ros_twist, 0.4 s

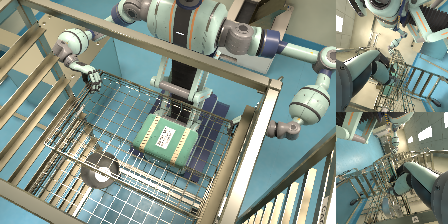R 410 -278 964, 51 46 -73, -26 89 37, 9, tips 14 35 125, 21 66 126, 4 53 126, -12 55 122. L 357 336 975, 48 -57 -67, 33 82 -46, 8, tips 15 -35 125, 20 -62 125, 4 -54 126, -13 -58 122. Camera 938 327 2044, -45 -21 -87, -42 91 0

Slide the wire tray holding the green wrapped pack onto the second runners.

right_twist: {linear: {x: -0.148, y: -0.004, z: 0.003}, angular: {x: 0.00, y: 0.00, z: 0.00}}
right_gripper: {position: 0.000}
right_thumb: {thumb_x: 0.015, thumb_y: 0.091, thumb_z: -0.058}
right_index: {index_x: -0.003, index_y: -0.054, index_z: -0.022}
right_middle: {middle_x: 0.002, middle_y: -0.031, middle_z: -0.020}
right_ring: {ring_x: 0.002, ring_y: -0.013, ring_z: -0.009}
left_twist: {linear: {x: -0.151, y: -0.004, z: 0.000}, angular: {x: 0.00, y: 0.00, z: 0.00}}
left_gripper: {position: 0.000}
left_thumb: {thumb_x: 0.014, thumb_y: -0.092, thumb_z: -0.055}
left_index: {index_x: -0.001, index_y: 0.061, index_z: -0.026}
left_middle: {middle_x: 0.002, middle_y: 0.030, middle_z: -0.019}
left_ring: {ring_x: 0.002, ring_y: 0.019, ring_z: -0.008}
